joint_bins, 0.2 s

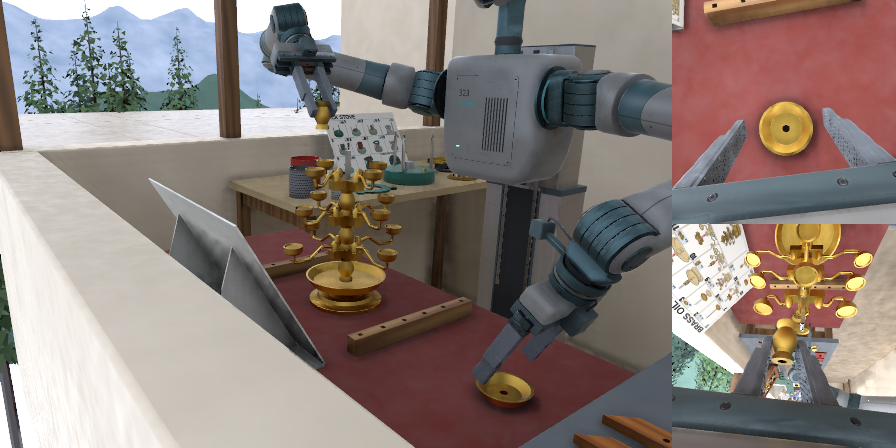R joints 109 47 -89 114 -62 55 -15, 558 -57 402, 12 70 -71, -98 18 0, 32. L joints 81 71 -99 90 -63 65 -82, 554 430 59, 0 -49 -87, -100 1 0, 104. Torso joints 651. Base. Camera 1184 852 463, -57 -78 -26, -81 59 1

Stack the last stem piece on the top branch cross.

131 115 123 135 116 116 149 0 128 128 128 128 128 128 128 207 128 128 128 128
